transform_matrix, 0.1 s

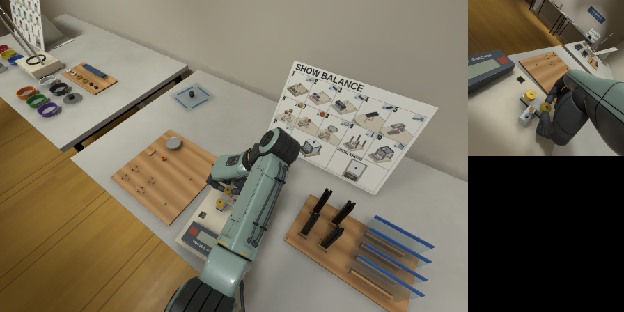R 518 355 54, 0 0 -100, -56 83 0, 8, tips 22 36 129, 24 74 131, 8 53 86, -13 49 77. Base. Camera 347 68 661, 34 50 -79, 80 -60 -3
matrix: -0.830 -0.558 -0.002 0.518 -0.558 0.830 -0.001 0.355 0.002 0.000 -1.000 0.054; gripper: 0.008; thumb: 0.022 0.036 0.129; index: 0.024 0.074 0.131; middle: 0.008 0.053 0.086; ring: -0.013 0.049 0.077
base: 0.000 0.000 0.000

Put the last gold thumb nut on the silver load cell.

matrix: -0.830 -0.558 0.000 0.516 -0.558 0.830 -0.001 0.354 0.001 0.000 -1.000 0.054; gripper: 0.013; thumb: 0.022 0.033 0.128; index: 0.024 0.079 0.130; ring: -0.013 0.049 0.076
